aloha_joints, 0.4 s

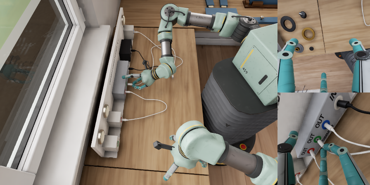R joints 95 38 -124 113 56 -91 -35, 603 -267 769, 72 -28 -63, -59 23 -77, 50, tips 0 -83 146, 7 3 146, -8 3 146. L joints 115 35 -102 76 -112 121 -91, 561 243 991, 0 0 -100, 0 -100 0, 142, tips 0 82 147, 71 -41 147, -71 -41 147. Torso joints 227. Base. Camera 716 338 1690, -11 -50 -86, -96 29 -4
[2.014, 0.603, -1.781, 1.328, -1.951, 2.104, -1.581, 1.00, 0.000, 0.082, 0.147, 0.071, -0.041, 0.147, -0.071, -0.041, 0.147, 1.666, 0.668, -2.173, 1.972, 0.976, -1.594, -0.607, 0.35, 0.000, -0.083, 0.146, 0.007, 0.003, 0.146, -0.008, 0.003, 0.146, 0.227, 0.000, 0.000, 0.000]

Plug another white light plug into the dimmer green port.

[2.013, 0.601, -1.782, 1.324, -1.951, 2.104, -1.583, 1.00, 0.000, 0.082, 0.147, 0.071, -0.041, 0.147, -0.071, -0.041, 0.147, 1.664, 0.667, -2.170, 1.941, 0.965, -1.565, -0.633, 0.37, 0.000, -0.083, 0.146, -0.011, 0.002, 0.136, 0.010, 0.000, 0.136, 0.227, 0.000, 0.000, 0.000]
